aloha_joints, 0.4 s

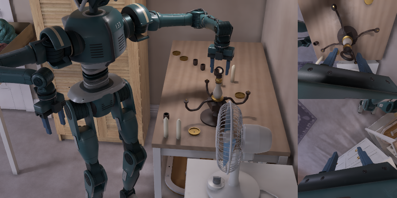R joints 78 95 -74 130 -88 88 -161, 316 -376 1082, 9 2 -100, -29 96 -1, 60. L joints 70 71 -59 101 86 -102 -33, 431 398 1089, 0 0 -100, 87 49 0, 58. Torso joints 490. Base. Camera 1464 -779 1940, -68 50 -54, 61 79 -3
[1.215, 1.244, -1.032, 1.765, 1.502, -1.788, -0.574, 0.53, 1.369, 1.657, -1.286, 2.277, -1.538, 1.542, -2.811, 0.55, 0.490, 0.000, 0.000, 0.000]

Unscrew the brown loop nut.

[1.254, 1.250, -1.078, 1.769, 1.509, -1.776, -1.397, 0.53, 1.371, 1.656, -1.284, 2.277, -1.534, 1.546, -2.811, 0.55, 0.488, 0.000, 0.000, 0.000]
